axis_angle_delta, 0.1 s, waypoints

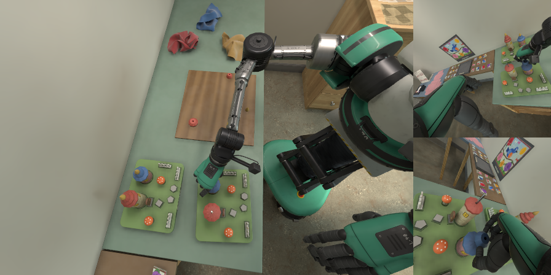R 618 -71 118, -1 -1 -100, 88 47 -1, 20, tips 17 23 107, 17 70 107, 7 45 62, -10 43 56, -22 42 51. L 439 153 361, 0 0 -100, -100 0 0, 96, tips 15 12 123, 21 -106 124, 4 -106 125, -13 -107 122, -28 -104 102. Base. Camera 655 30 797, -12 -37 -92, -92 39 -3

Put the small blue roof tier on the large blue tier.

right position: 0.0 0.0 -0.7; gripper: 0.5; thumb: 0.1 0.6 -0.3; index: 0.1 -0.8 -0.3; middle: 0.0 0.0 0.0; ring: 0.0 -0.1 0.0; little: 0.1 -0.1 0.1
left position: 0.1 -0.1 0.0
base: 0.0 0.0 0.0
